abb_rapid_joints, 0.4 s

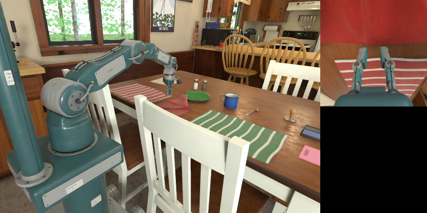R joints 82 66 45 0 68 105, 113 -691 830, -1 -1 -100, 12 99 -1, 20. Base. Camera -585 248 1232, 58 -71 -39, -77 -64 3
MoveAbsJ [82.2,65.6,45.4,-0.4,68.4,104.6], vmax, fine, tool0;
g_MoveTo 20.3;
Set_base [0.0,0.0,0.0];

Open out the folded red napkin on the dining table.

MoveAbsJ [82.2,66.1,45.2,-0.1,68.6,105.1], vmax, fine, tool0;
Set_base [0.0,-0.1,0.0];
